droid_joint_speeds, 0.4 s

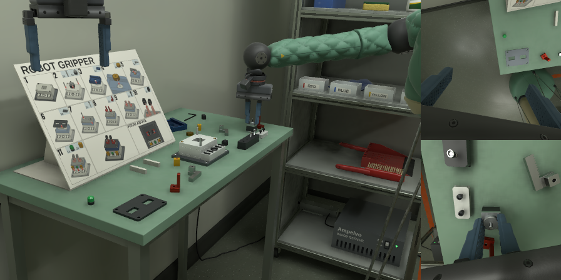R joints 66 32 -86 97 -112 83 -62, 750 -54 843, 0 0 -100, 79 61 0, 21. L joints 29 108 -41 122 98 -72 20, 494 636 1108, 0 0 -100, 0 -100 0, 110. Torso joints 776. Base. Camera -243 906 1224, 74 -59 -32, -61 -79 4

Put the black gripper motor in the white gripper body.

[0.05, -0.01, 0.02, 0.06, 0.04, 0.07, 0.05, 1.00, 0.00, 0.00, 0.00, 0.00, 0.00, 0.00, 0.00, 0.00, 0.000, 0.000, 0.000, 0.000]
